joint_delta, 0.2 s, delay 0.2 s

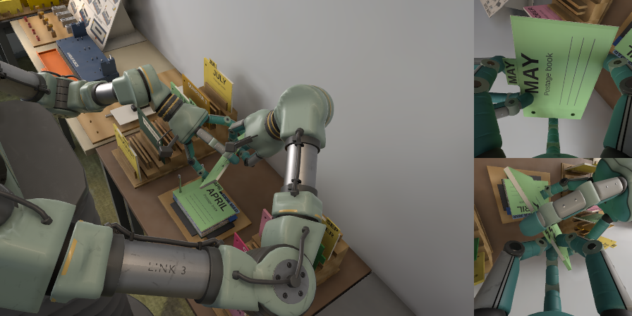R joints 61 33 -52 93 124 -105 25, 518 -84 271, -7 57 -82, 52 72 46, 2, tips 0 -8 145, 11 6 146, -6 2 145. L joints 34 20 -47 117 60 -73 45, 498 -62 237, 45 -72 -52, -55 24 -80, 136, tips 0 78 145, 65 -38 146, -65 -37 147. Torso joints 481. Base. Camera 136 -542 870, 43 53 -73, 81 -58 5

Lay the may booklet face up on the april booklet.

R499498499500497501500513t500491500i507504500m491505500 L496503501499499506495485t500495501i493505502m503501501 B500500500
